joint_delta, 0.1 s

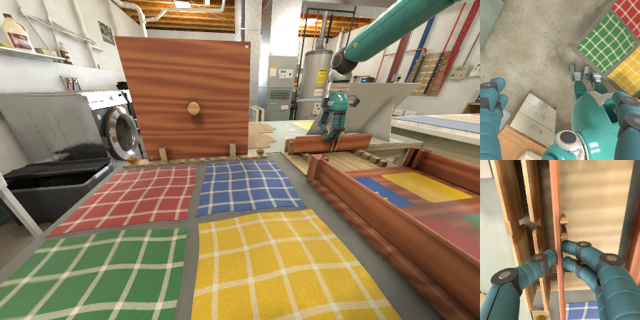R joints 94 103 -121 71 -58 60 11, 335 -684 87, 0 0 -100, -81 59 0, 2, tips 0 -11 145, 12 9 146, -12 9 146. L joints 2 147 40 82 -34 109 -61, 333 286 526, 0 0 -100, 0 -100 0, 126, tips 0 75 145, 12 -74 147, -12 -74 147. Torso joints 471. Base. Head -46 25. Camera 172 -66 254, 63 -65 -42, -72 -70 0

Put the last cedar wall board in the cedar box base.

R542537531520451563524498t500521488i500482491m500483492 B500500500 E501500
